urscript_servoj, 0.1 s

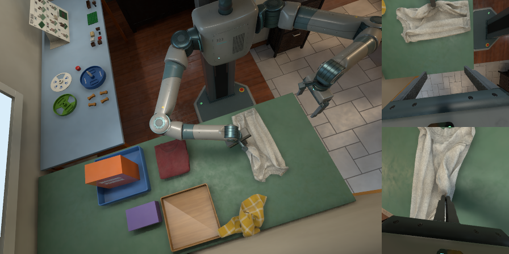R joints 75 36 -90 106 84 -67 61, 569 -70 47, -1 34 -94, 13 -93 -34, 4. L joints 96 47 -81 114 99 -101 -20, 541 239 265, 0 0 -100, -100 -3 0, 120. Torso joints 685. Base. Camera 898 -292 1244, -40 -4 -91, 27 95 -16
servoj([1.3172, 0.6240, -1.5683, 1.8464, 1.4606, -1.1628, 1.0723]) # right
rq_move(247) # right
servoj([1.6756, 0.8225, -1.4117, 1.9897, 1.7298, -1.7589, -0.3563]) # left
rq_move(15) # left
set_torso([0.685])
set_base([0.000, 0.000, 0.0000])

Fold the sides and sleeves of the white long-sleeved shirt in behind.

servoj([1.3274, 0.6052, -1.5793, 1.8468, 1.4427, -1.1834, 1.0986]) # right
rq_move(255) # right
